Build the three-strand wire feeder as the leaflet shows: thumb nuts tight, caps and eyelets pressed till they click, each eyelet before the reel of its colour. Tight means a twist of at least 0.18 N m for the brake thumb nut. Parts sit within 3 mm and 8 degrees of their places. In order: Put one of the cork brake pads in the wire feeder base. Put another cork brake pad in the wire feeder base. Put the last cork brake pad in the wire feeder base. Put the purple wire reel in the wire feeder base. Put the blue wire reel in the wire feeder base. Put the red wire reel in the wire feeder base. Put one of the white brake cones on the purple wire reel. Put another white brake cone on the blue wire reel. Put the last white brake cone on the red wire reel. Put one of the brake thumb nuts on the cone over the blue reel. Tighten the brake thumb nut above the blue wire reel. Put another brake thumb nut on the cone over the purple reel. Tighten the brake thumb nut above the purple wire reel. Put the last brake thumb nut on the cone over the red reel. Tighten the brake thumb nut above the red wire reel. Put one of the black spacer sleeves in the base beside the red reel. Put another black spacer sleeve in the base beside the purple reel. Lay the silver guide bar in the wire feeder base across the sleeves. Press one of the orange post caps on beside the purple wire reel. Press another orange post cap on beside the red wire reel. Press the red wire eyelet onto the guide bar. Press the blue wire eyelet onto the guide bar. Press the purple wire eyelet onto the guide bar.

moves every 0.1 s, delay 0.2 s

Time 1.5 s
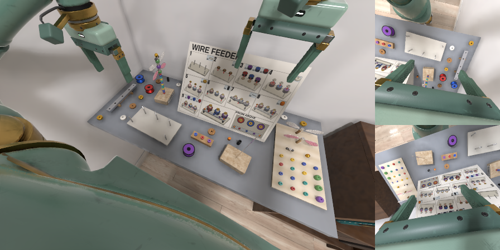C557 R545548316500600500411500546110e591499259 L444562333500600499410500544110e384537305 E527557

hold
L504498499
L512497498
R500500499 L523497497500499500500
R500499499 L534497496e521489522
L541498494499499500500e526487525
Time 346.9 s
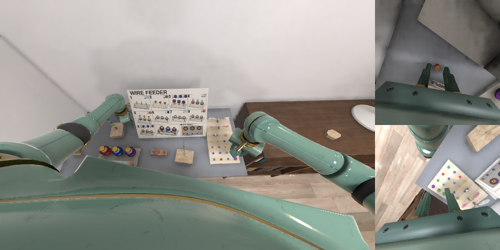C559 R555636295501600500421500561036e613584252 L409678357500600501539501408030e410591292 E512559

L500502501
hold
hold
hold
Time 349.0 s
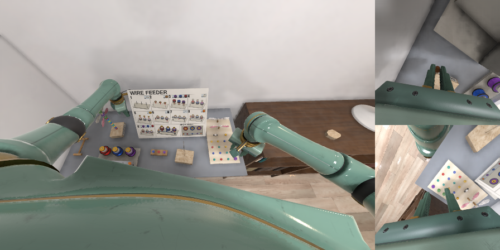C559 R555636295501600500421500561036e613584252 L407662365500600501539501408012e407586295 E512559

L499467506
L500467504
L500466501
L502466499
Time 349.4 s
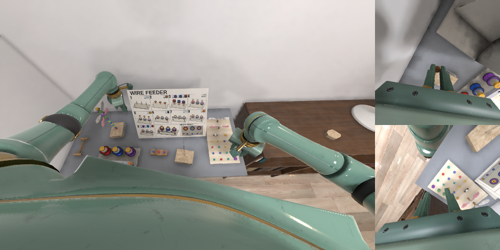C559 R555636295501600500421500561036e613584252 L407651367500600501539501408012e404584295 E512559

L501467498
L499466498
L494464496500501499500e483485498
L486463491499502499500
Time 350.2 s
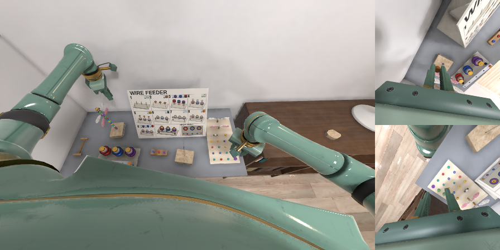C559 R555636295500600500421500561036e613584252 L400621362500600501536501407012e390574291 E512559

L463486462499503499500e467474461
L467490459500503500500e468465459
L478495463499503500500e474460465
L491499470e484472474
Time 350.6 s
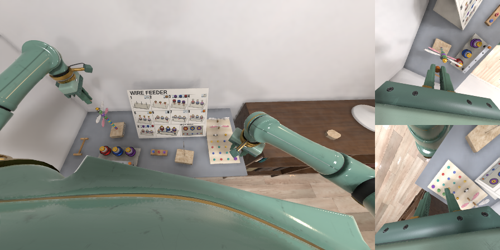C559 R555636295500600500421500561036e614584252 L384613348500600501532501405012e376564277 E512559

L496502474499502499500e493499475
L496504473500502500500e498518472
L494510463500502500500e502530462
L494517452499502500500e507537453
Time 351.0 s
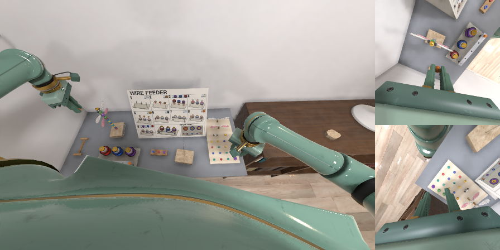C559 R555636295500600500421500561036e613584252 L379613335501600501528501404012e368554264 E512559

L495524449499503500500e511535450
L498530451499503501500e515530452
L500534456499503501500e519528456
L500538460499503500500e522527461
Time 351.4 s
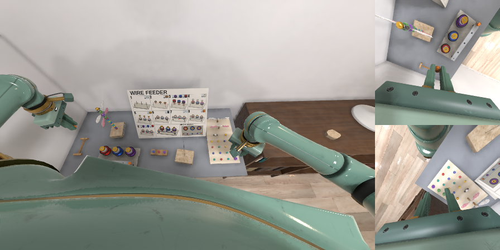C559 R555636295501600500421500561036e614584252 L378621316501600502524501403012e371569245 E512559

L500542465499503500500e525527467
L500545471500503500500
L501548478500503500500
L501549484500503501500
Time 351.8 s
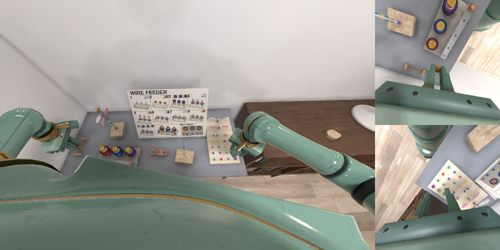C559 R555636295501600500421500561036e613584252 L378638299501600501519500402012e380581228 E512559

L502545491500502501500
L502539495501502500500
L501528497501502500500e513513502
L500517499
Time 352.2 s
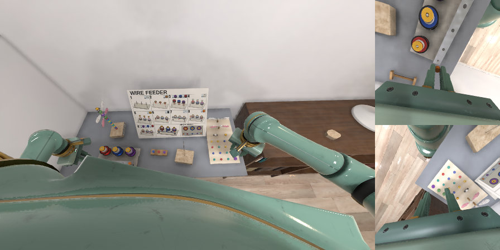C559 R555636295501600500421500561036e613584252 L378659293501600500515500401012e390590223 E512559

L499508499
L499502500
hold
hold
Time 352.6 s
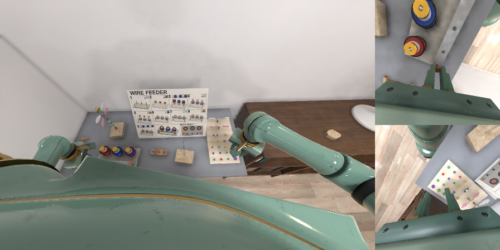C559 R555636295501600500421500561036e613584252 L378665293501600501514501401012e394594223 E512559

L500501501
L501502501
L501502501
L500503501
L500503500
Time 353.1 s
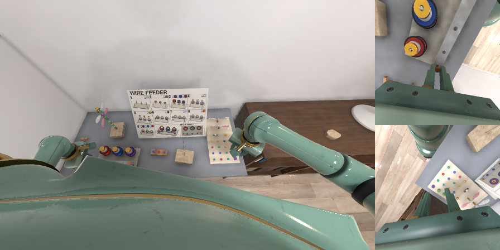C559 R555636295501600500421500561036e613584252 L378666293501600501514501401012e394594224 E512559

L500502500
L500501500
hold
hold
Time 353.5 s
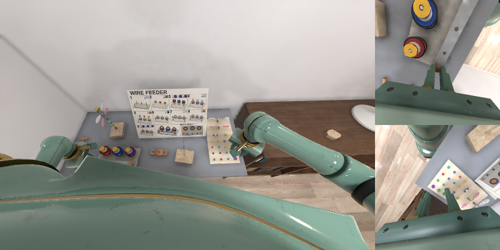C559 R555636295501600500421500561036e613584252 L378667293501600501514501401012e394595224 E512559

L500502499
L500504499
L500504500
L500504500
L500506500
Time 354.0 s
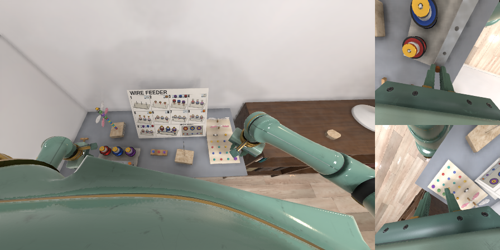C559 R555636295501600500421500561036e613584252 L378668293501600501514501401012e395595224 E512559

L500506500
L500506500
L500507500
hold
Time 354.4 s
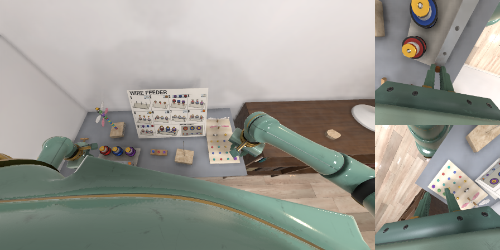C559 R554636295500600500421500561036e613584252 L378668294500600501514501401012e394595225 E512559

hold
hold
L500504500
L500502500500500500514
L501501500500500500511
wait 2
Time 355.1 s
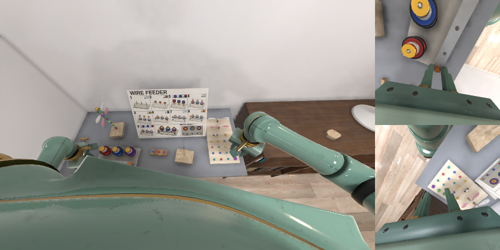C559 R555636295501600500421500561036e613584252 L378668293500600501514501401027e395595225 E512559

L500498500
L499492500
L499486500
L503485501500502500500
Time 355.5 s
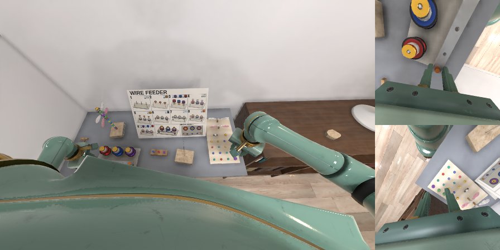C559 R555636295501600500421500561036e613584252 L378668293500600501514501401023e395595225 E512559

L509486502500504500507
L522488504500506500500
L535490507499510500500
L545493508499512499500
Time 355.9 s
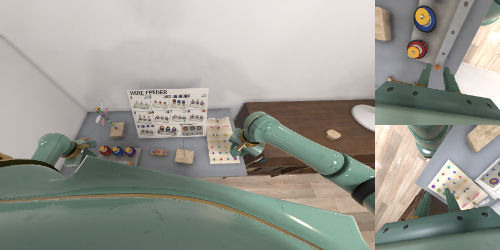C559 R555636295501600500421500561036e613584252 L381662294500600501510501401030e393593223 E512559

L549494509500512499500e508508506
L549495509500512500500e510510509
L550496509500513500500e509511512
L550498509500513499500
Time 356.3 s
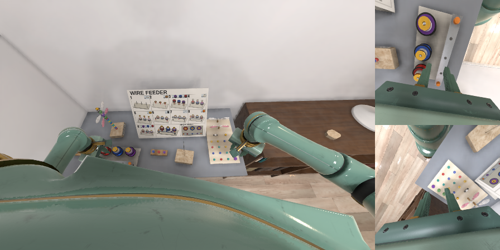C559 R555636295501600500421500561036e613584252 L401659297500600501493501400030e395595225 E512559

L550499510500513499500
L550501510500513500500
L550503510500512500500
L550507510500512499500
